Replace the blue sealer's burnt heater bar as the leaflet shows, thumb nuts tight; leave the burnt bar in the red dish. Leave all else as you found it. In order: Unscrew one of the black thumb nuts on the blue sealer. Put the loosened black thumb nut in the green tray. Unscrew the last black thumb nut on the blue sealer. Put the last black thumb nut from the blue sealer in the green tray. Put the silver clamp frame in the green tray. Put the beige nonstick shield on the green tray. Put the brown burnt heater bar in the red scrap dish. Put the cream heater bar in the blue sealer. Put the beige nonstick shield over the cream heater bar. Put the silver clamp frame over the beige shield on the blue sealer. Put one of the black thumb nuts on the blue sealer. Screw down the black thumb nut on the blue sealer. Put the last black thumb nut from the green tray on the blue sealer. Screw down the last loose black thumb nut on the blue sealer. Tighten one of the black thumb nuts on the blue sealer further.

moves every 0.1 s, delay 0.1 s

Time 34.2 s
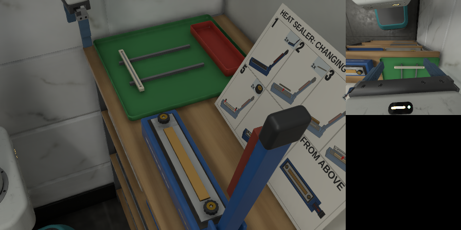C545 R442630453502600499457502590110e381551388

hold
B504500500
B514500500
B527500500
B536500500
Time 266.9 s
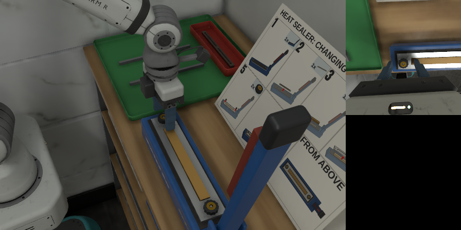C545 R491658413498600501537502407060e412552398

R495465497
R488457494
R478455489
R469460484
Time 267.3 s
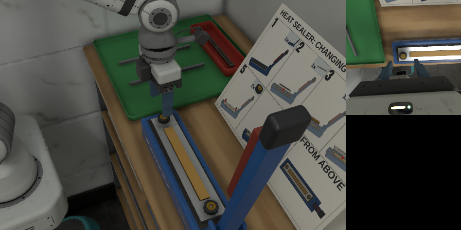C545 R489645412498600501537502407060e404551396

R465469483
R467477484
R474484487
R482490490
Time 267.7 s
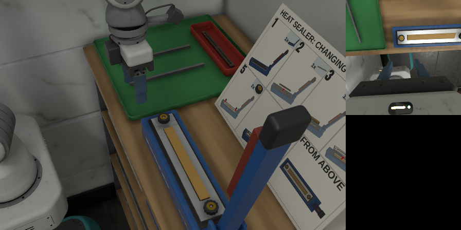C545 R476631406499600502537502407060e385552394

R490495495
R497498498
hold
hold
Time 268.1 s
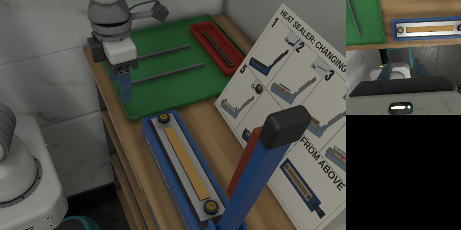C545 R471628403498600501537502407060e379553394

hold
hold
hold
hold
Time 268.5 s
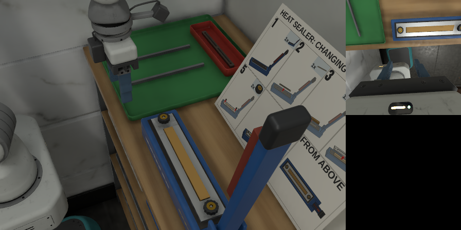C545 R471628403498600501537502407060e380553394

hold
hold
hold
hold
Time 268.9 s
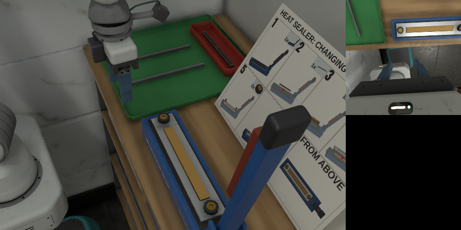C545 R471628403498600501537502407060e380553394

done
